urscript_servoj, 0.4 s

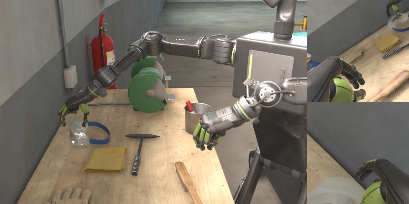R joints 99 72 -116 82 49 -44 68, 565 -556 82, 16 -11 -98, 83 -53 20, 62, tips 15 8 125, 24 85 125, 6 86 126, -10 40 66, -21 39 59. L joints 106 40 -106 108 83 -34 32, 497 25 182, 5 -23 -97, -69 70 -20, 6, tips 15 -36 125, 24 -57 125, 6 -57 125, -10 -40 66, -22 -39 60. Torso joints 470. Camera 1171 486 648, -66 -65 -38, -70 71 -2
servoj([1.7336, 1.2520, -2.0310, 1.4374, 0.8469, -0.7628, 1.1895]) # right
rq_move(89) # right
set_thumb([0.015, 0.008, 0.125]) # right
set_index([0.024, 0.085, 0.125]) # right
set_middle([0.006, 0.086, 0.126]) # right
set_ring([-0.010, 0.040, 0.066]) # right
set_little([-0.021, 0.039, 0.059]) # right
servoj([1.8493, 0.7051, -1.8520, 1.8933, 1.4400, -0.5881, 0.5640]) # left
rq_move(239) # left
set_thumb([0.015, -0.036, 0.125]) # left
set_index([0.024, -0.057, 0.125]) # left
set_middle([0.006, -0.057, 0.125]) # left
set_ring([-0.010, -0.040, 0.066]) # left
set_little([-0.022, -0.039, 0.060]) # left
set_torso([0.470])

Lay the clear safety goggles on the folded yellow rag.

servoj([1.6967, 1.2438, -2.0312, 1.4304, 0.8135, -0.7390, 1.2329]) # right
rq_move(91) # right
servoj([1.8496, 0.7056, -1.8520, 1.8942, 1.4398, -0.5881, 0.5641]) # left
set_thumb([0.015, -0.036, 0.124]) # left
set_little([-0.021, -0.039, 0.060]) # left
